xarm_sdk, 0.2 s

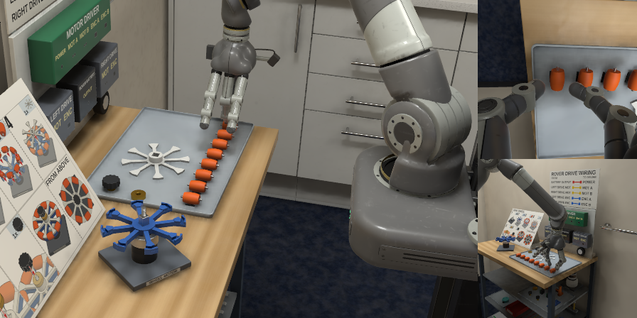R 454 -371 854, 1 8 -100, 7 99 8, 32, tips 0 -29 175, 30 124 157, 0 26 178, -30 124 157. Camera 221 1160 1640, 12 -85 -51, -99 -16 5
arm.set_servo_cartesian([454.0, -371.4, 854.1, 175.3, 0.0, 176.2])
arm.set_gripper_position(178)
arm.move_thumb(0.0, -29.0, 175.4)
arm.move_index(30.3, 124.3, 157.1)
arm.move_middle(0.0, 26.1, 177.6)
arm.move_ring(-30.3, 124.3, 157.1)

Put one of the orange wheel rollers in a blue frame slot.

arm.set_servo_cartesian([453.1, -370.4, 838.7, 175.3, 0.1, 176.2])
arm.set_gripper_position(140)
arm.move_thumb(0.0, -25.1, 173.9)
arm.move_index(30.3, 121.5, 160.0)
arm.move_middle(0.0, 19.3, 175.7)
arm.move_ring(-30.3, 121.0, 160.0)
